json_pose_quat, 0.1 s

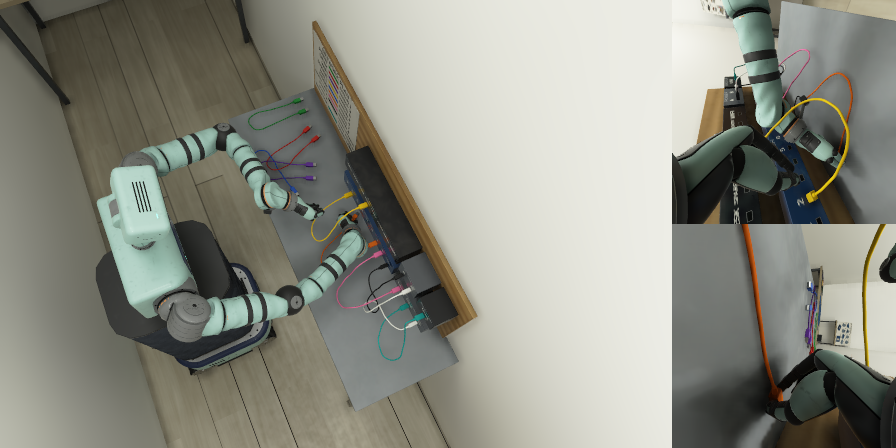R 650 -49 861, 62 25 -74, -38 93 0, 6, tips 13 26 105, 13 53 106, 5 37 62. L 529 -21 1027, 66 25 -71, -36 93 0, 0, tips 13 -32 105, 14 -47 106, 5 -37 62. Base. Camera 287 -607 2576, 16 31 -94, 91 -42 2
{"right": {"position": [0.650, -0.049, 0.861], "rotation": [0.352, -0.179, 0.916, 0.067], "gripper": 0.006, "thumb": [0.013, 0.026, 0.105], "index": [0.013, 0.053, 0.106], "middle": [0.005, 0.037, 0.062]}, "left": {"position": [0.529, -0.021, 1.027], "rotation": [0.377, -0.167, 0.908, 0.071], "gripper": 0.000, "thumb": [0.013, -0.032, 0.105], "index": [0.014, -0.047, 0.106], "middle": [0.005, -0.037, 0.062]}, "base": [0.000, 0.000, 0.000]}

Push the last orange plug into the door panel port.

{"right": {"position": [0.650, -0.049, 0.860], "rotation": [0.352, -0.179, 0.916, 0.066], "gripper": 0.000, "thumb": [0.013, 0.030, 0.105], "index": [0.014, 0.048, 0.106]}, "left": {"middle": [0.005, -0.037, 0.063]}}
